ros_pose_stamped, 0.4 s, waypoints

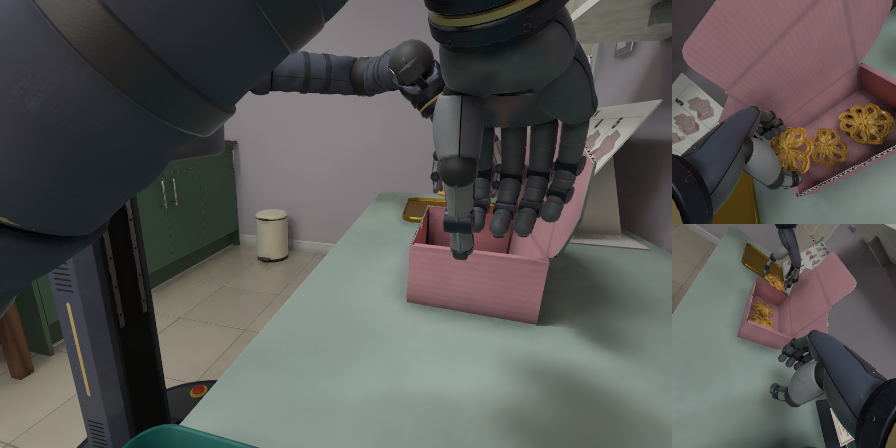R 541 -252 943, 4 8 -100, 43 90 9, 36, tips 15 21 124, 22 72 126, 4 72 125, -12 73 122, -28 75 109. L 576 79 921, 1 0 -100, -99 13 -1, 67, tips 15 -4 124, 21 -86 125, 4 -87 125, -13 -87 122, -27 -82 109. Base. Camera 496 -507 1011, -22 94 -27, 97 24 1
right_pose: {position: {x: 0.5405, y: -0.2519, z: 0.9429}, orientation: {x: 0.219, y: 0.975, z: 0.044, w: 0.009}}
right_gripper: {position: 0.0360}
right_thumb: {thumb_x: 0.0148, thumb_y: 0.0212, thumb_z: 0.1244}
right_index: {index_x: 0.0215, index_y: 0.0724, index_z: 0.1257}
right_middle: {middle_x: 0.0040, middle_y: 0.0720, middle_z: 0.1249}
right_ring: {ring_x: -0.0125, ring_y: 0.0732, ring_z: 0.1217}
right_little: {little_x: -0.0278, little_y: 0.0747, little_z: 0.1093}
left_pose: {position: {x: 0.5763, y: 0.0790, z: 0.9207}, orientation: {x: -0.660, y: 0.752, z: -0.003, w: 0.005}}
left_gripper: {position: 0.0673}
left_thumb: {thumb_x: 0.0150, thumb_y: -0.0040, thumb_z: 0.1239}
left_index: {index_x: 0.0208, index_y: -0.0861, index_z: 0.1251}
left_middle: {middle_x: 0.0038, middle_y: -0.0866, middle_z: 0.1252}
left_ring: {ring_x: -0.0128, ring_y: -0.0872, ring_z: 0.1217}
left_little: {little_x: -0.0274, little_y: -0.0821, little_z: 0.1094}
base: {forward: 0.0000, left: 0.0000, turn_left: 0.000}

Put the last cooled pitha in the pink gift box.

right_pose: {position: {x: 0.5403, y: -0.2518, z: 0.9426}, orientation: {x: 0.219, y: 0.975, z: 0.044, w: 0.009}}
right_gripper: {position: 0.0362}
right_thumb: {thumb_x: 0.0148, thumb_y: 0.0212, thumb_z: 0.1245}
right_index: {index_x: 0.0215, index_y: 0.0725, index_z: 0.1257}
right_middle: {middle_x: 0.0040, middle_y: 0.0715, middle_z: 0.1249}
right_ring: {ring_x: -0.0124, ring_y: 0.0726, ring_z: 0.1217}
right_little: {little_x: -0.0278, little_y: 0.0749, little_z: 0.1093}
left_pose: {position: {x: 0.5777, y: 0.0390, z: 0.8838}, orientation: {x: -0.667, y: 0.745, z: -0.003, w: 0.005}}
left_gripper: {position: 0.0525}
left_thumb: {thumb_x: 0.0151, thumb_y: -0.0111, thumb_z: 0.1240}
left_index: {index_x: 0.0207, index_y: -0.0817, index_z: 0.1251}
left_middle: {middle_x: 0.0038, middle_y: -0.0842, middle_z: 0.1250}
left_ring: {ring_x: -0.0128, ring_y: -0.0875, ring_z: 0.1217}
left_little: {little_x: -0.0275, little_y: -0.0825, little_z: 0.1094}
base: {forward: 0.0002, left: 0.0000, turn_left: 0.000}
